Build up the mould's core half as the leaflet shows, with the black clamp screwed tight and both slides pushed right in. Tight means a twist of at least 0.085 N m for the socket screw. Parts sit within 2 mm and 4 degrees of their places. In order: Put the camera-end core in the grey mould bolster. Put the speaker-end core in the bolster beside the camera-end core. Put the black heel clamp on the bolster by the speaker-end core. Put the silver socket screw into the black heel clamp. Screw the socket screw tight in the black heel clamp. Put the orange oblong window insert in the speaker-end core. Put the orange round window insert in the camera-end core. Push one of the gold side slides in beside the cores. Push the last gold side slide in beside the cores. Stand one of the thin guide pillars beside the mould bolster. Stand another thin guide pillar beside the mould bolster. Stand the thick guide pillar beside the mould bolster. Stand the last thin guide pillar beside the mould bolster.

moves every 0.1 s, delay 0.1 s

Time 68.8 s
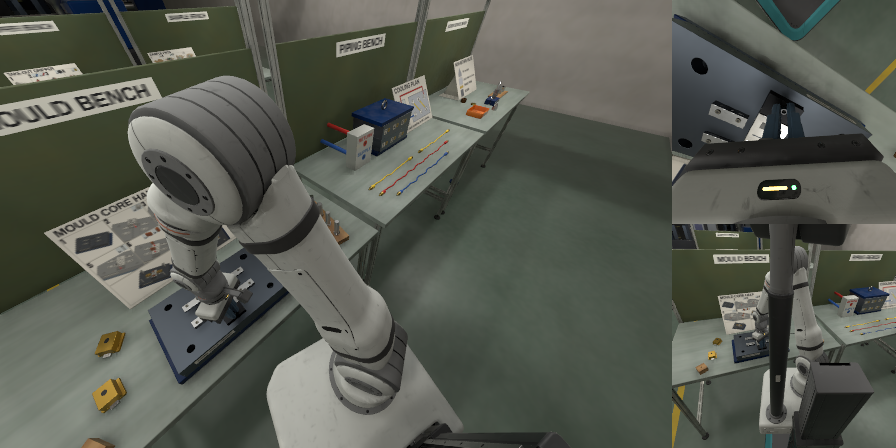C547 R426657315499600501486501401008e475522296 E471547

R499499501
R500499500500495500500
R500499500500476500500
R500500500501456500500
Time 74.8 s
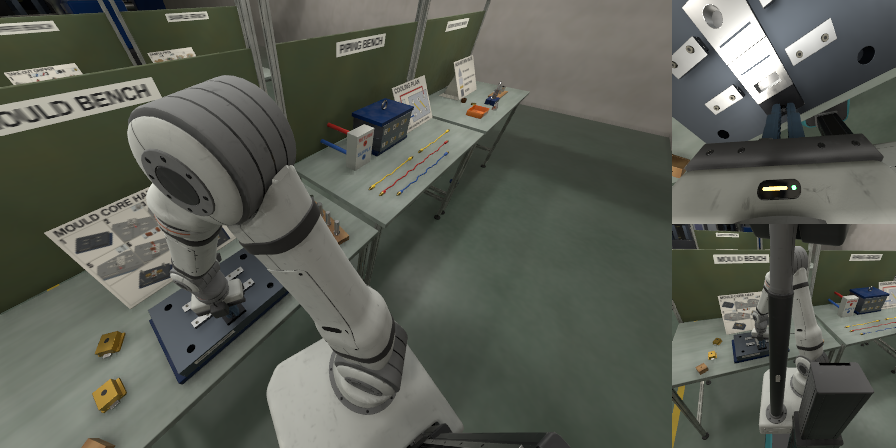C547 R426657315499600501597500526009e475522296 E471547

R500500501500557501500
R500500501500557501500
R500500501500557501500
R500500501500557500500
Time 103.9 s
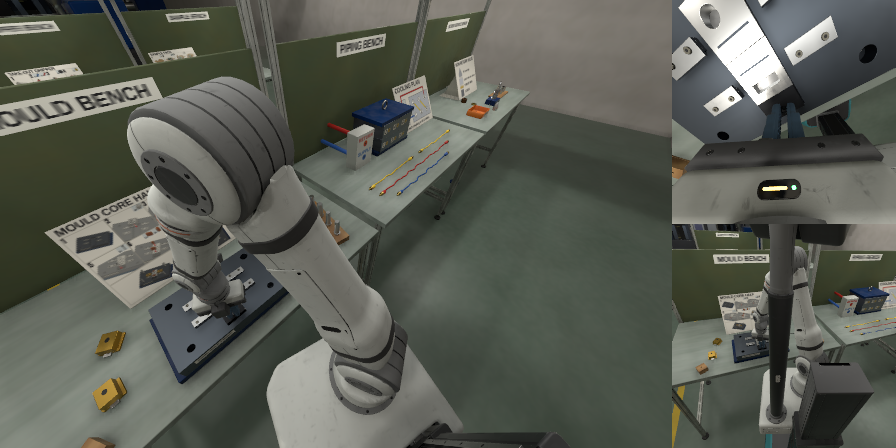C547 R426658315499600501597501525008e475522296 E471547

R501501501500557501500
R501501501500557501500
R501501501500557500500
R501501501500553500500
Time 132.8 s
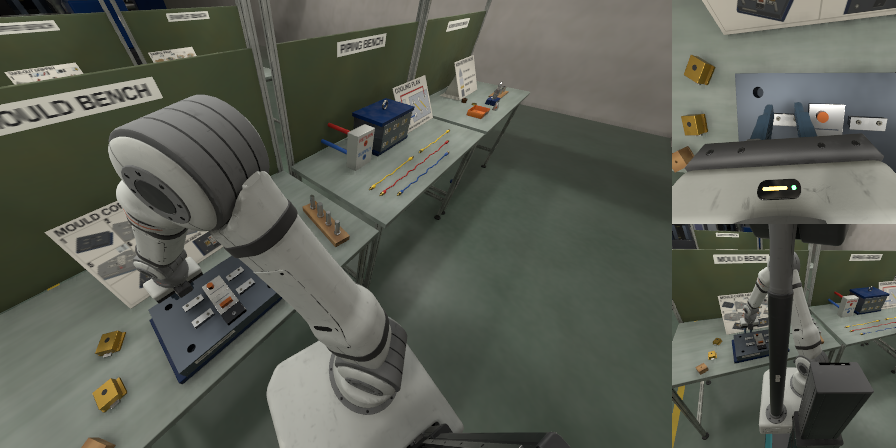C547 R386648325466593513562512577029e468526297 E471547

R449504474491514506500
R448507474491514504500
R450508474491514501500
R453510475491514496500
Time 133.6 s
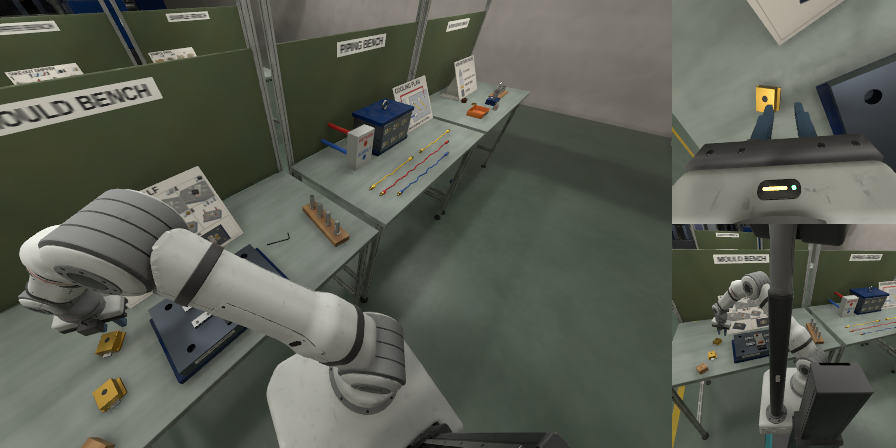C547 R347656304477597505589519542029e440547291 E471547

R477516486495508484500
R483517489497506487500
R489517493498504491500
R495510497499502496500
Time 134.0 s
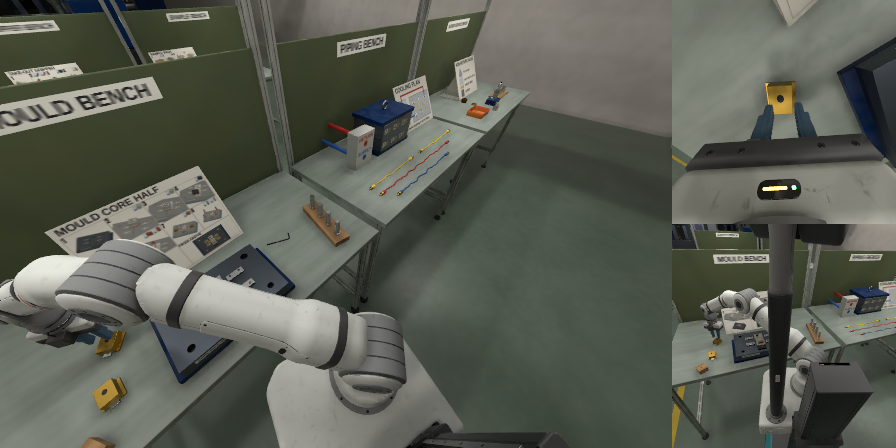C547 R338662299498600500595502531029e427567289 E471547

hold
hold
hold
hold
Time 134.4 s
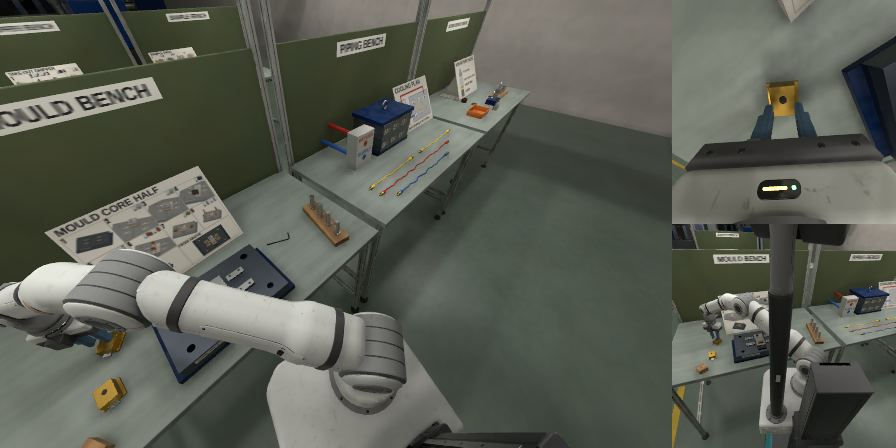C547 R337664298500600500596500529029e424573289 E471547

hold
hold
R500500500500500500527
hold
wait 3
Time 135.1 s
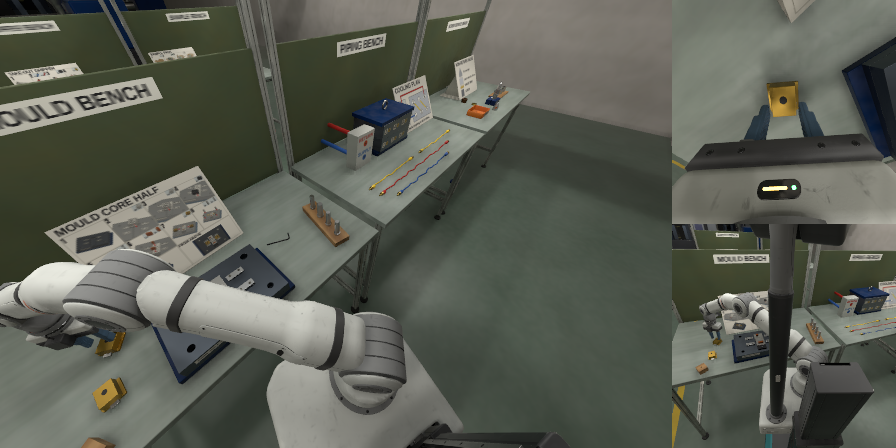C547 R337664299500600500596500530045e424573289 E471547

hold
R500503500
R499510501500500499500
R499515502
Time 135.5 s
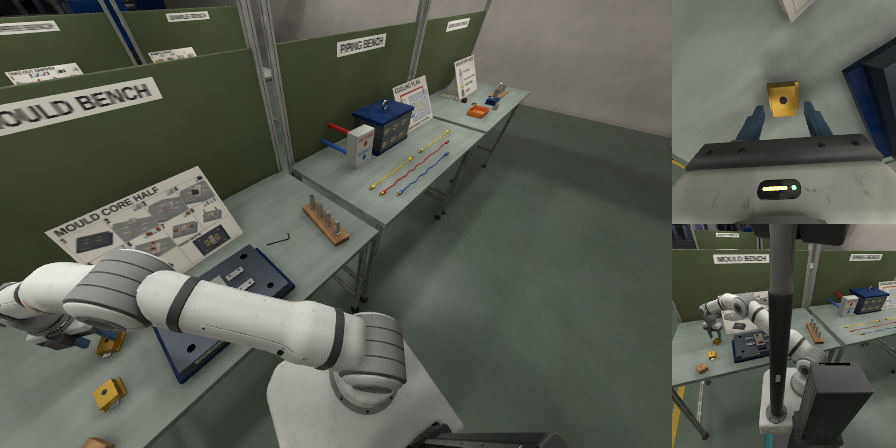C547 R337665299500600500596500530056e424573289 E471547

R499516502
R500511501
hold
hold
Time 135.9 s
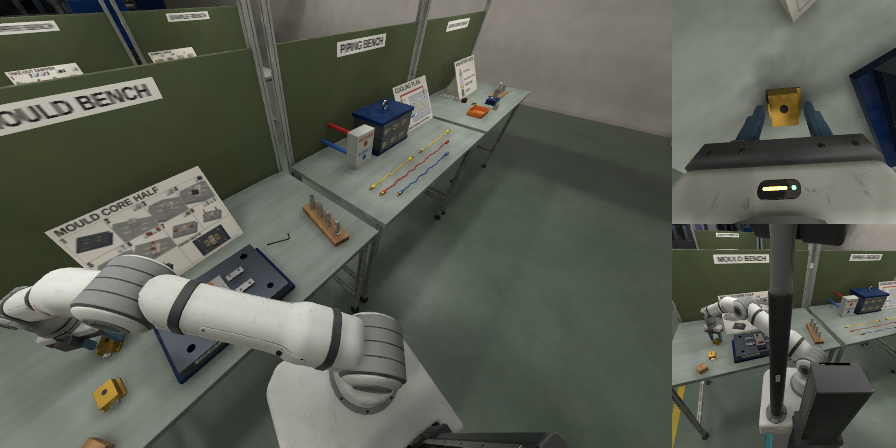C547 R337670299501600500596500530056e422577290 E471547

R500500500
hold
R500500500500500500460
R500500500500500500460
R500500500500500500460
R500500500500500500460
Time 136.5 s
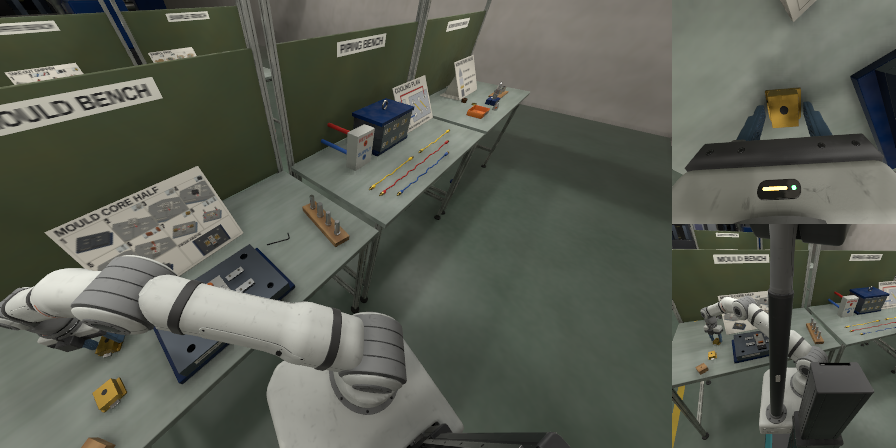C547 R337671299500600500596500530050e422577290 E471547

R501500500500500500460
hold
hold
hold
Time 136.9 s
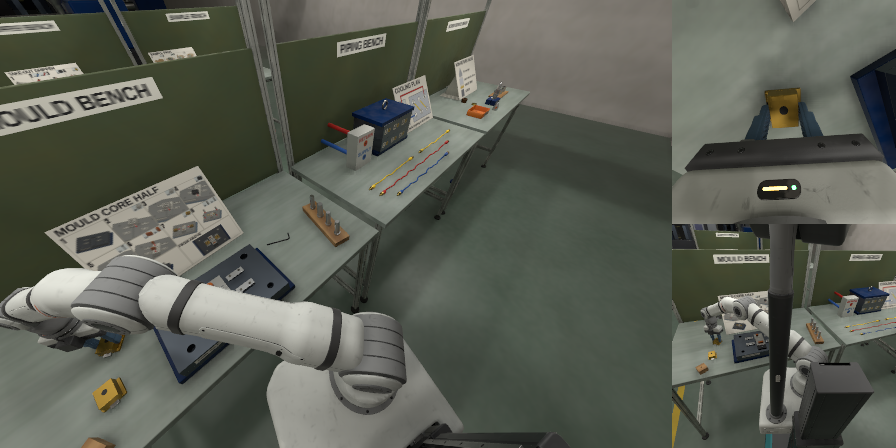C547 R337671299501600500596500530040e422577290 E471547

R501487501
R505474503500502500500
R515462509500505501500
R528458515500508500500
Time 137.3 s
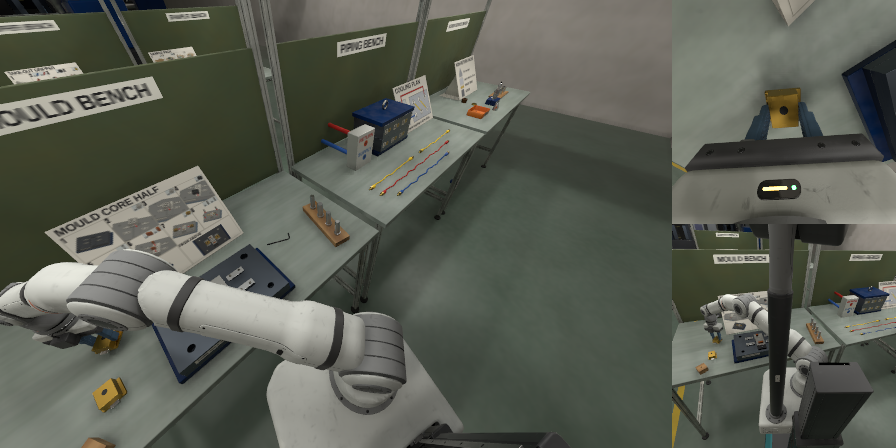C547 R339665300501600500596500528040e424574290 E471547

R538461521500511500500
R543469524500512500500
R547477527500513500500
R549481527500514499500
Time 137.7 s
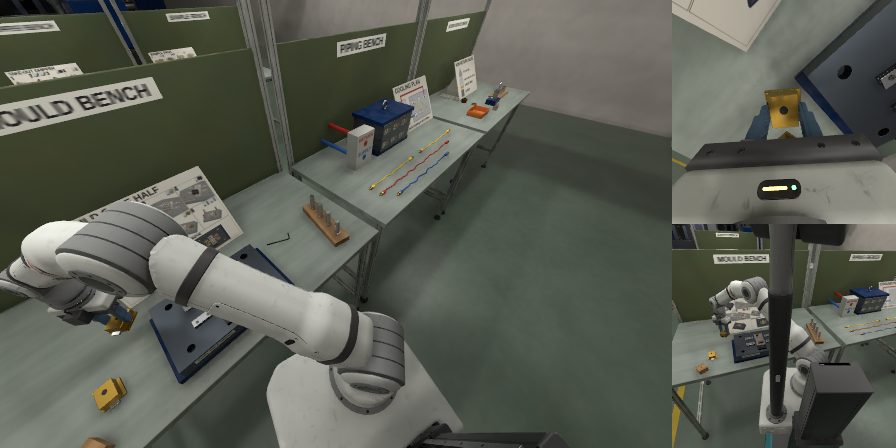C547 R355651309500600500599500512040e435554294 E471547

R550485527500515499500
R550487528501515499500
R550490529501515499500
R550492528500514500500
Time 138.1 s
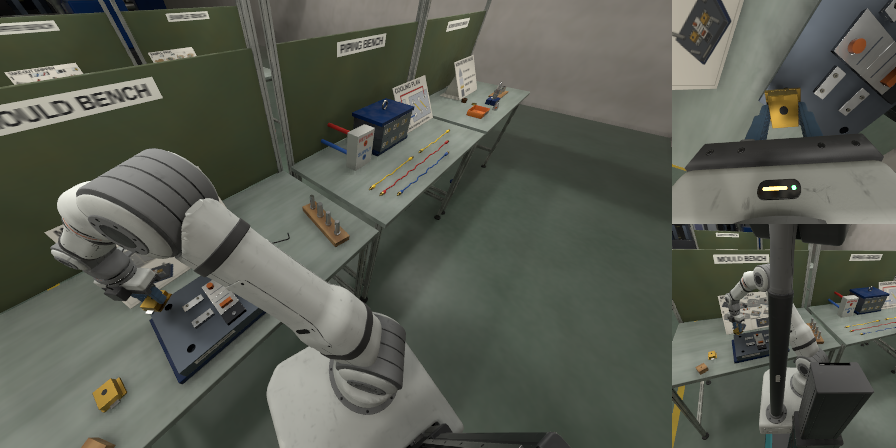C547 R376645321500600500600500491040e449539298 E471547

R550494528500514500500
R550496528500515499500
R550498529500515499500
R550500529500515500500
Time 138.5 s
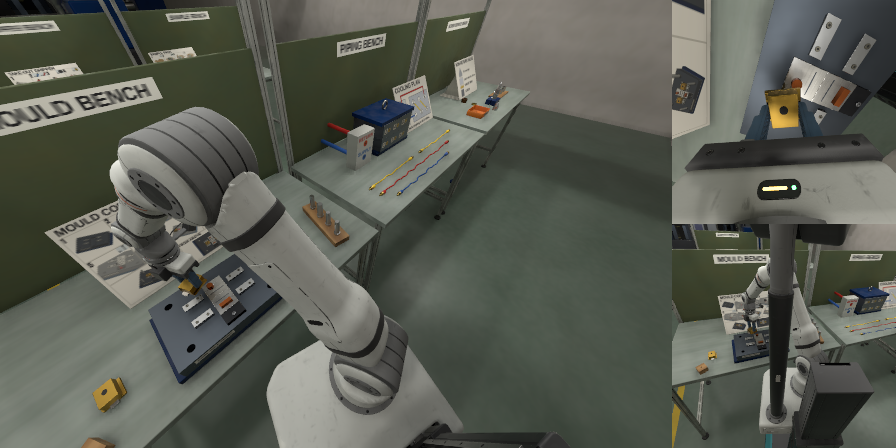C547 R397644333500600500595500469040e463530303 E471547

R551502528500514500500
R550504528500514499500
R549508528501514499500
R546513526501514500500
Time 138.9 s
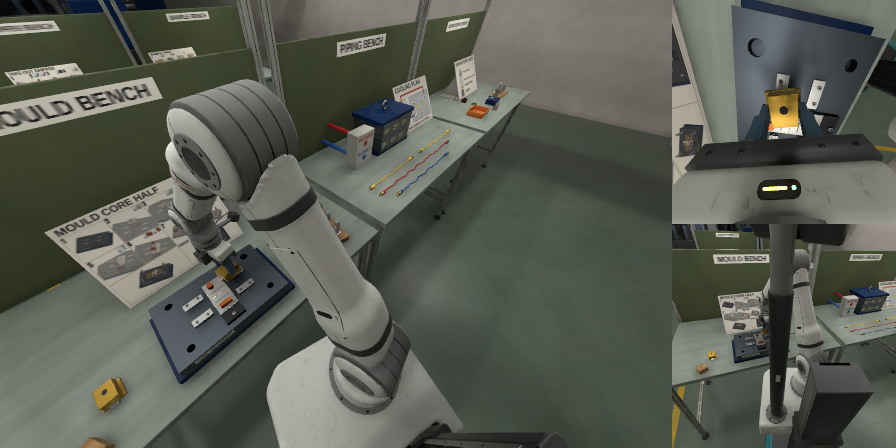C547 R418646346500600499587500450040e474525307 E471547

R536517520500510500500
R523517513500506499500
R510511506500503499500
hold
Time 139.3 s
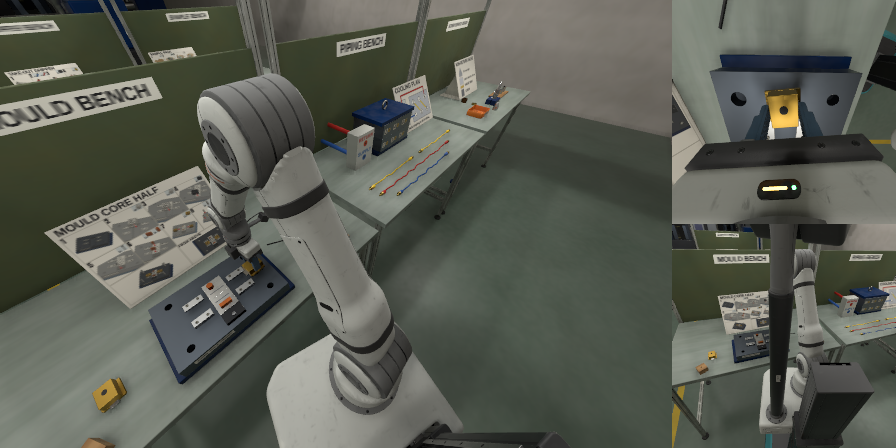C547 R431653353500600500579499439040e478525312 E471547

hold
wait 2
R500499500
hold
hold
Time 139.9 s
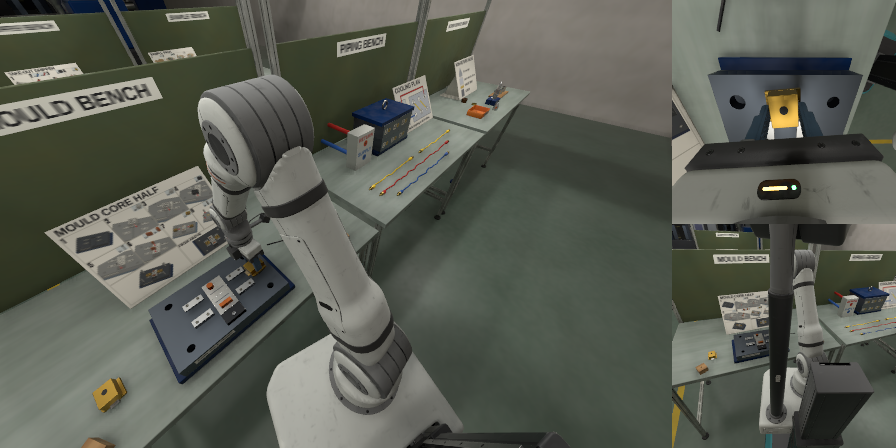C547 R431654353500600500579499439040e477526313 E471547

hold
R502501499
R502505499501500501500
R502506499
R500504499
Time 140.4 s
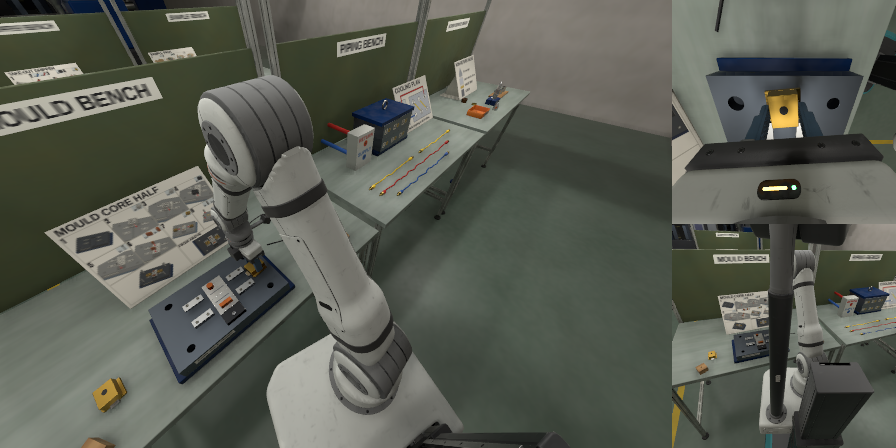C547 R432655353500600500579500439040e477526313 E471547

R499501498
R498501497
R498500497
R498500498
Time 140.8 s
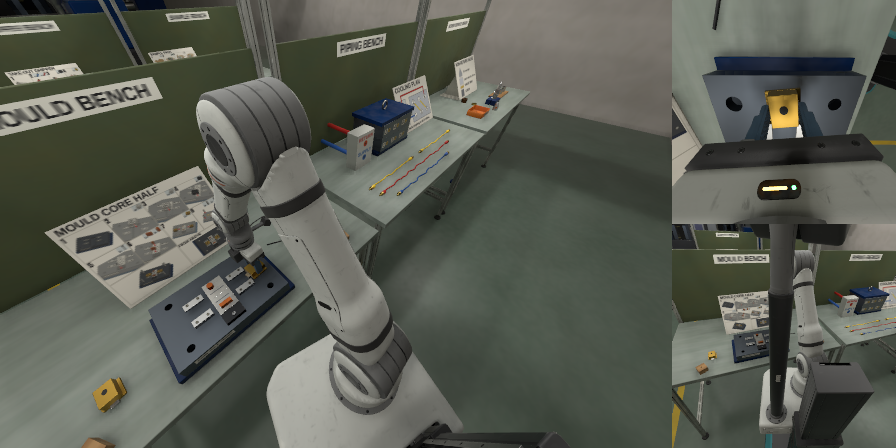C547 R431656353500600500579500439040e476526314 E471547

R498500500
R497500501
R497500500
R497500498
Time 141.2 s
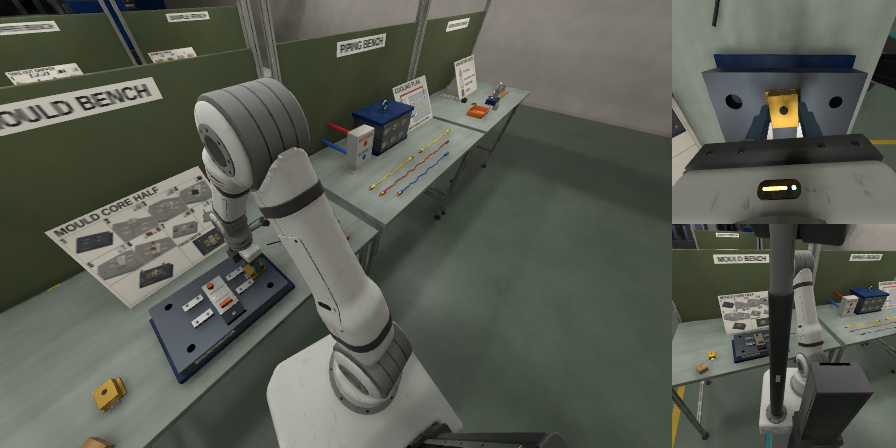C547 R431656352500600500579500439040e476527314 E471547

R497500498
hold
hold
R498500499500502500500
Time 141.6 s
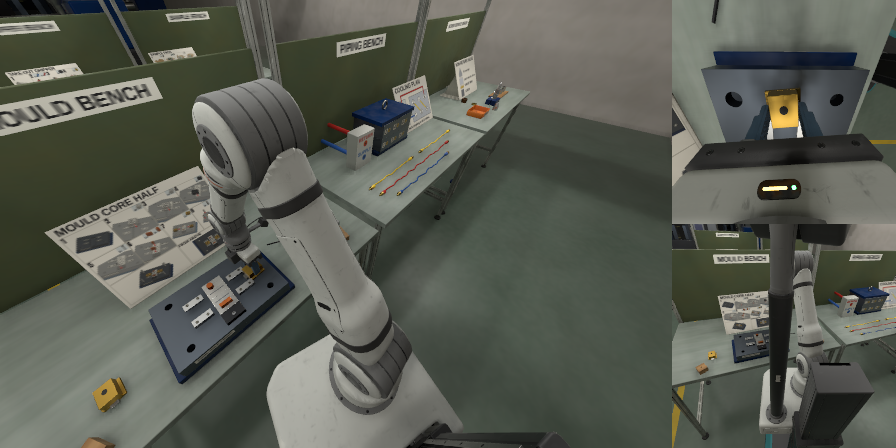C547 R430656352500600500579500439040e475527313 E471547

R498500497501504500500
R498500496501505500500
R497500496500504500500
R497500495500504500500
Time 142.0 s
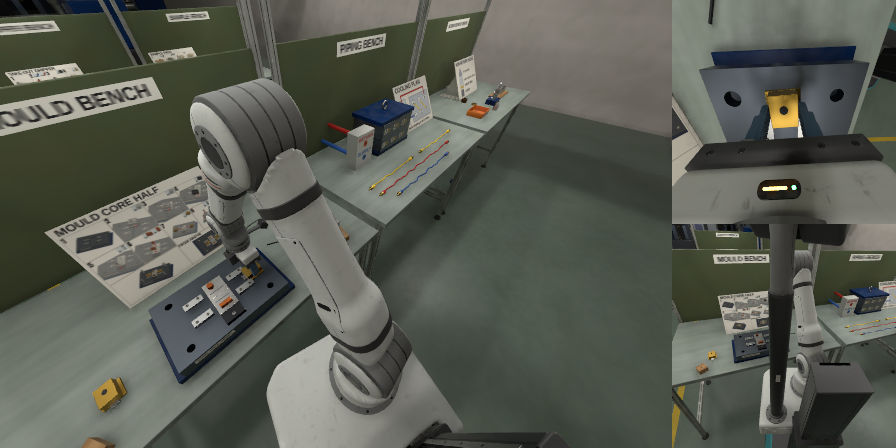C547 R429656351500600500576500435040e475526313 E471547

R495499493500504500500
R491499489
R487499486
R486499485
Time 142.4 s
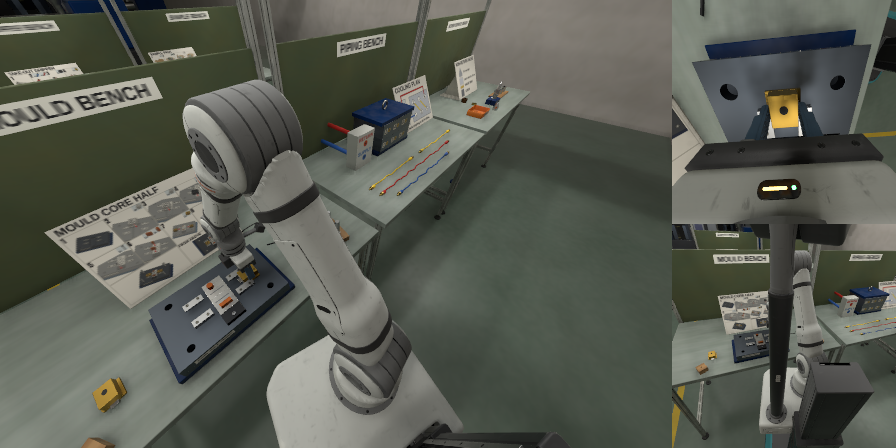C547 R426656347500600500573500432040e474526311 E471547

R487500486
R491500489
R494500493
hold
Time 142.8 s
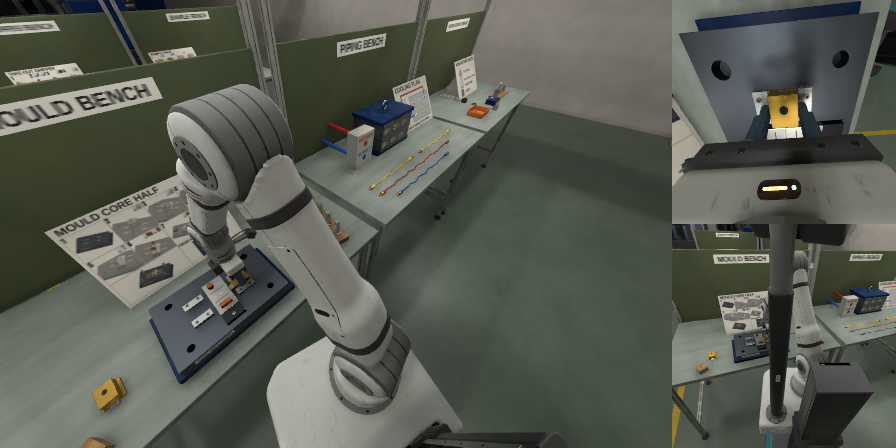C547 R422656342500600500573500432040e472527309 E471547

hold
hold
R500500500
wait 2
R500500500501500500512
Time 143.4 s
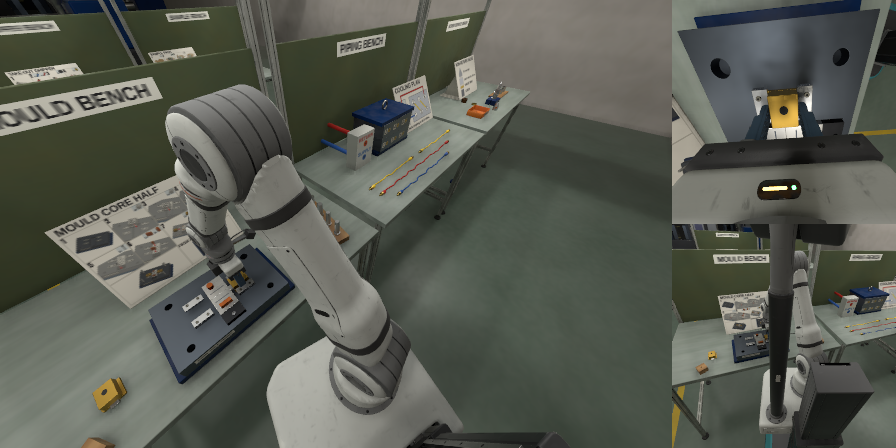C547 R421656341500600500573500432040e472527309 E471547

hold
hold
hold
hold
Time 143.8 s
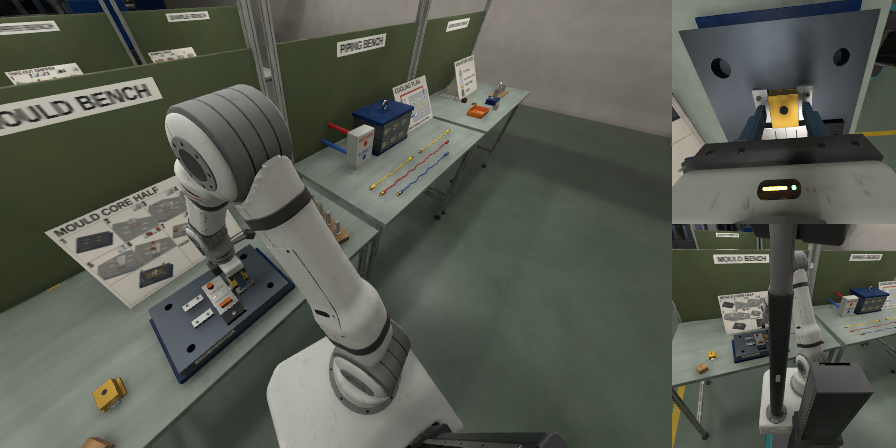C547 R421656342500600501573501432052e472527308 E471547

hold
R498489498500498501505
R493478493502495503500
R481477483505488508500
R470483472508480513500
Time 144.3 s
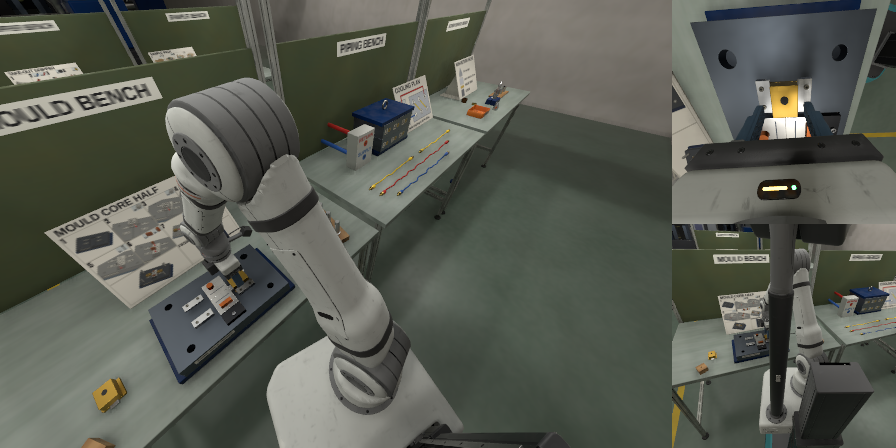C547 R419651339496600503577504436057e474525306 E471547

R463490466509476514500
R462494463509475514500
R460498461509474512500
R459500459509473510500
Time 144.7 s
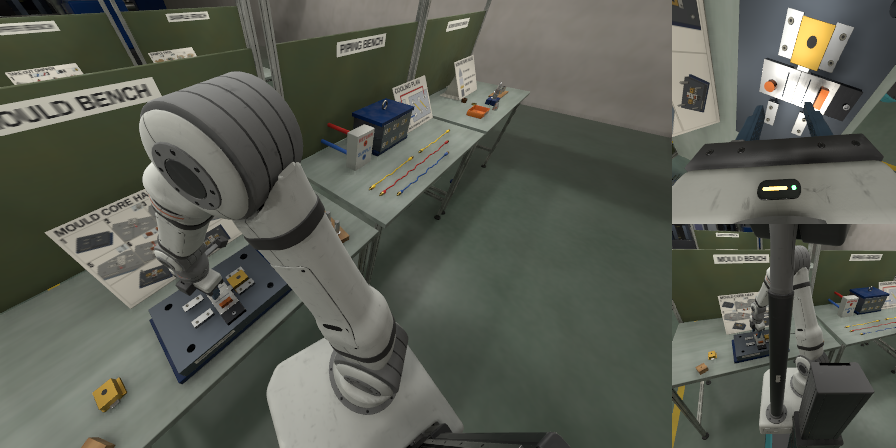C547 R404647325474596510591527468057e477521297 E471547

R459502457508473508500
R460504457507473505500
R461506457506473501500
R461507457505473498500
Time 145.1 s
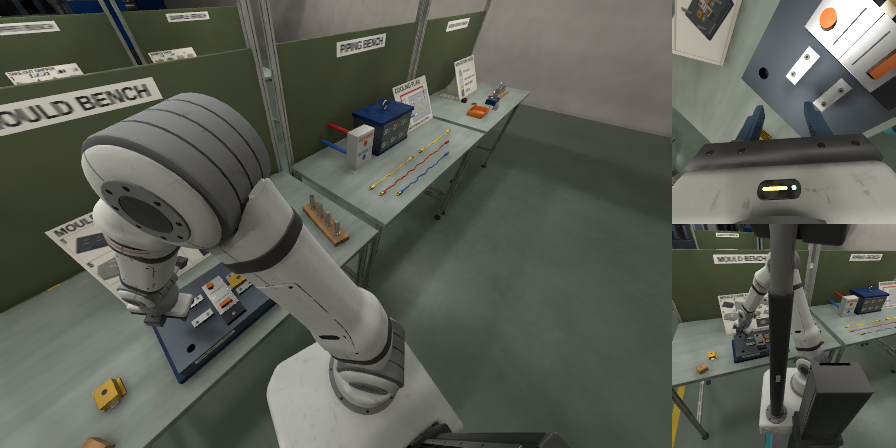C547 R387648307462592509592537508057e470523290 E471547

R462509456505473495500
R464512456505473492500
R466514458504473488500
R468515460504474485500
